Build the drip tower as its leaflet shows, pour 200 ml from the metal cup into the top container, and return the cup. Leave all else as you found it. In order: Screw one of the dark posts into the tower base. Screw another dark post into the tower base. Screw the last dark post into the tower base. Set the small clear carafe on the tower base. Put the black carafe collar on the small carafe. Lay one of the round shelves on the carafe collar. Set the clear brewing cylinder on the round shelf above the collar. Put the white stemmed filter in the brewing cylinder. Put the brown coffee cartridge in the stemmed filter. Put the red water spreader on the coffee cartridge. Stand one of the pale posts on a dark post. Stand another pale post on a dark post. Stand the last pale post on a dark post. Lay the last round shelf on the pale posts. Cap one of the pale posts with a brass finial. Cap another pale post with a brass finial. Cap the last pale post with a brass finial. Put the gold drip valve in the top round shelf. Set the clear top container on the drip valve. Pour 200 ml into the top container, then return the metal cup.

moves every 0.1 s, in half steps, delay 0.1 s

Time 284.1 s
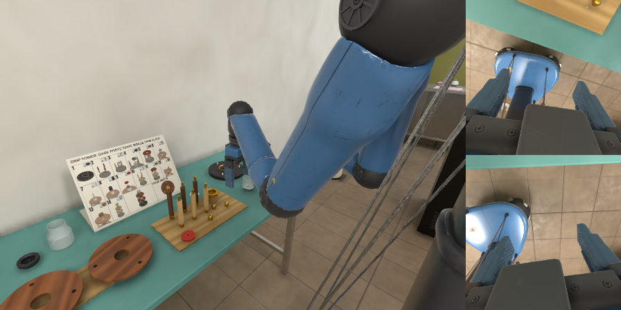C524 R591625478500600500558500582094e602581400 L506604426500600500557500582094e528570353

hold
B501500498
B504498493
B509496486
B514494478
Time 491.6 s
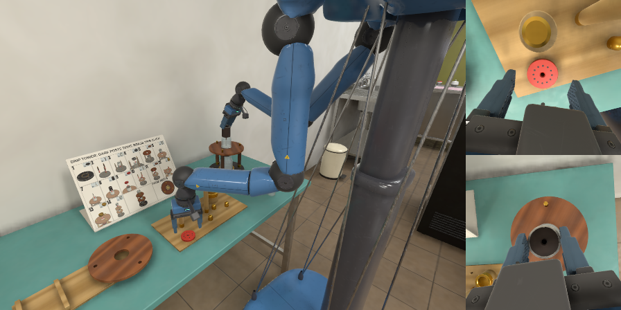C524 R491598557463588529562500578047e575566494 L460653422496599513595500532078e539581395

R502514501
R500510500
R501508498
hold
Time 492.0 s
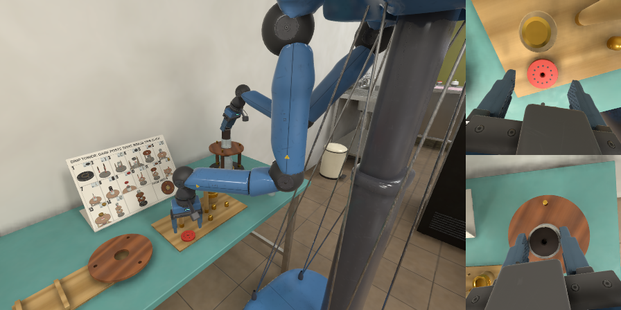C524 R491601557463588529562500578047e575567493 L460653422496599513595500532078e539581395

hold
hold
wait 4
R502512501 L500514500
R502528501 L501530503
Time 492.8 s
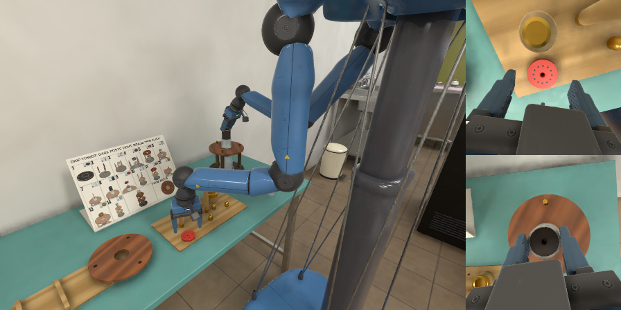C524 R491601557463588529562500578047e576567493 L460653422496599513595500532078e539581395

R500536500 L500536504
R500536500 L498534504
R500528500 L498528504
R500520500 L499518502
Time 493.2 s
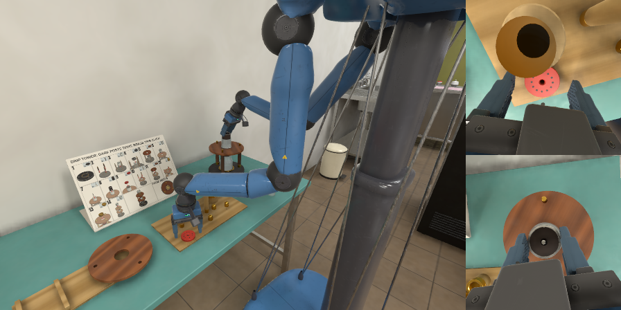C524 R491609557463588529562500578047e577567493 L460661423496599513595500532078e536581395

R501510498 L499508502
hold
hold
R500500500500500500518 L503500499500500500460
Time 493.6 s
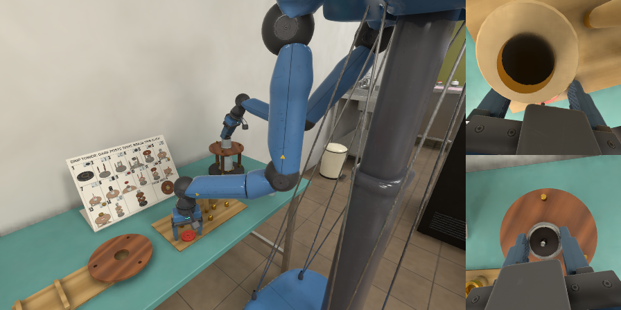C524 R491611557463588529562500578047e577568492 L459663423496599513595500532078e536581395

L503500499500500500460
L500498500500500500460
hold
hold
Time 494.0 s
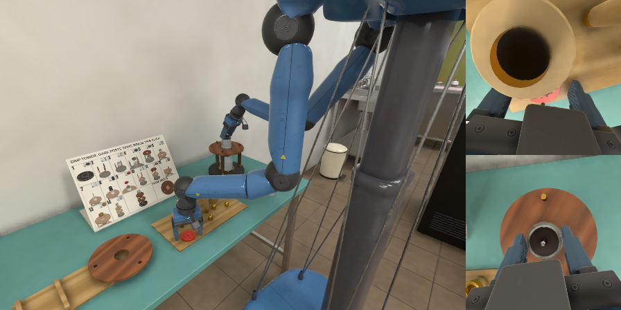C524 R491611557463588529562500578065e577568492 L460663423496599513595500532064e536581395

L500500500500500500460
L500500500500500500460
L500500500500500500490
R503496499 L500496500500500500490
R509480493 L500476500500500500490
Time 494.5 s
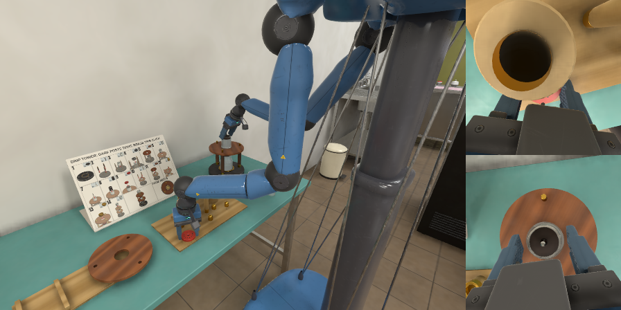C524 R491611557463588529562500578065e577568492 L460663423496599513595500532052e536581395

R518464488 L500452500
R532458485499504497500 L502428501
R549460486497508497500 L506412502500502500500
R574478489497510497500 L508400508
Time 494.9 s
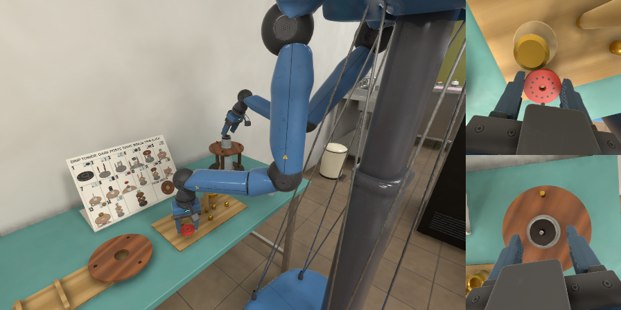C524 R497603555465589530564500577065e581570490 L460650423495599513595500532052e539580394

R593498495497512497500 L510396513
R604516500495514496500 L517396518
R606526505495516496500 L522398526
R606528509495516496500 L529408540501502498500
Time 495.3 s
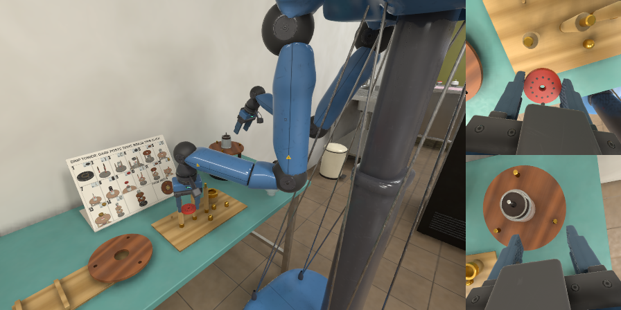C524 R517604554470590530571500570065e593576484 L462627426495599513595501531052e540580393

R608528512494518493500 L539420553
R605528513494518493500 L548440567
R605528513493518495500 L553462582
R606532511493518495500 L553484591501502498500
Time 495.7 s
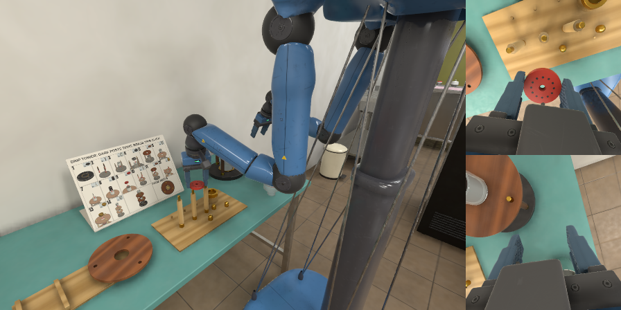C524 R541610557477593530580500561065e603579479 L471612439495599513595501530052e538581392

R604536510493518495500 L551498597
R601538512493518495500 L546504599
R601536512493518495500 L540506603
R599534511495516496500 L532502606
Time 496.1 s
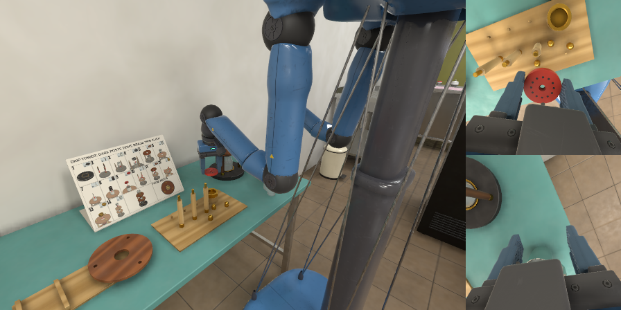C524 R564618559484595527587501549065e610580474 L482611460496599513596501530052e531581396

R595534511495514496500 L522496609
R584530511495514496500 L515490610501502498500
R569524511495512496500 L511484610
R553518509497508497500 L504480610
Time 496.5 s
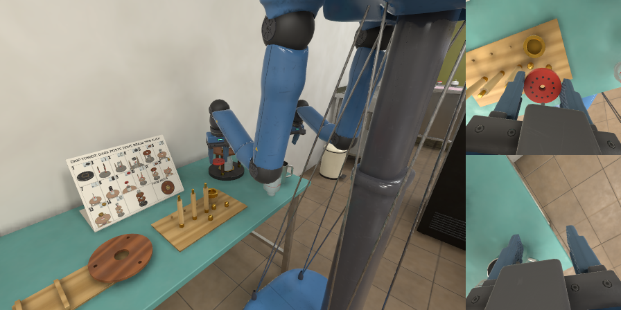C524 R584624562489596525592501539065e613581472 L486610484496599513596500529052e523579413

R538512507499506497500 L501478608
R521506502 L501476608502502501500
L501474608
L501476607
